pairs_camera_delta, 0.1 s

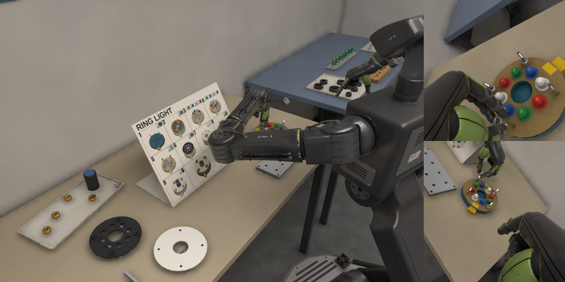R 563 -183 1292, 1 84 54, -97 -12 20, 72, tips 15 -12 123, 15 105 124, 7 44 75, -10 40 66, -21 39 60. L 213 -66 1357, 2 81 58, -29 56 -78, 5, tips 15 -35 125, 25 -54 126, 6 -57 126, -10 -43 57, -22 -41 52. Base. Camera 1614, -2 -83 -55

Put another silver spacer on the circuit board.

R: position x=+0 y=+0 z=+0 grip=+1 thumb thumb_x=+1 thumb_y=+0 thumb_z=+0 index index_x=+0 index_y=+0 index_z=+1 middle middle_x=+0 middle_y=+0 middle_z=+0 ring ring_x=+0 ring_y=+0 ring_z=+0 little little_x=+0 little_y=+0 little_z=+0 | L: position x=+0 y=+3 z=+2 grip=-5 thumb thumb_x=+2 thumb_y=-9 thumb_z=-3 index index_x=-1 index_y=+5 index_z=-2 middle middle_x=+0 middle_y=+4 middle_z=-1 ring ring_x=+0 ring_y=+0 ring_z=+0 little little_x=+0 little_y=+0 little_z=+0 | base forward=+0 left=+0 turn_left=+0.0
